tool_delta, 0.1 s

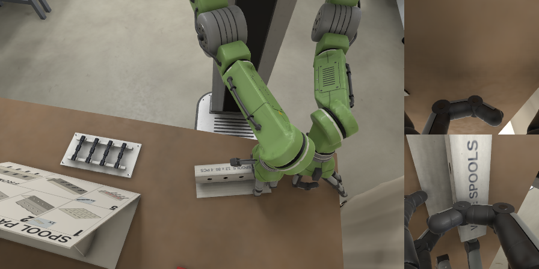R 152 653 227, 2 98 19, -7 -19 98, 21, tips 19 -62 147, 18 -25 94, -18 21 149, -18 -28 147. L 276 693 186, 2 96 -28, 99 -6 -15, 126, tips 18 99 131, 18 -112 119, -18 22 97, -18 103 128. Base. Camera 692, -1 89 45, 100 1 0

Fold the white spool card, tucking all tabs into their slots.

R500499498500500500499t500500500i500500501m500490497r500506499 L507502512491500502500t500500500i500516516m500500500r500500500 B500500500
